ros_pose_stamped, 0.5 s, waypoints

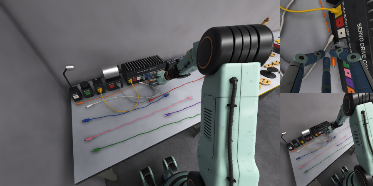R 567 -105 61, 59 40 -70, 76 -58 31, 11, tips 0 -12 147, 15 8 147, -10 6 146. Base. Camera 53 181 593, 62 -24 -75, -37 -93 0
pose: {position: {x: 0.5667, y: -0.1047, z: 0.0610}, orientation: {x: -0.799, y: -0.458, z: -0.389, w: 0.031}}
gripper: {position: 0.0106}
thumb: {thumb_x: 0.0000, thumb_y: -0.0116, thumb_z: 0.1468}
index: {index_x: 0.0146, index_y: 0.0085, index_z: 0.1468}
middle: {middle_x: -0.0098, middle_y: 0.0058, middle_z: 0.1463}
base: {forward: 0.0000, left: 0.0000, turn_left: 0.000}

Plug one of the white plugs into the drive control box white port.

pose: {position: {x: 0.5514, y: -0.1262, z: 0.0332}, orientation: {x: -0.791, y: -0.520, z: -0.310, w: 0.094}}
gripper: {position: 0.0101}
thumb: {thumb_x: 0.0000, thumb_y: -0.0117, thumb_z: 0.1468}
index: {index_x: 0.0145, index_y: 0.0084, index_z: 0.1468}
middle: {middle_x: -0.0091, middle_y: 0.0054, middle_z: 0.1459}
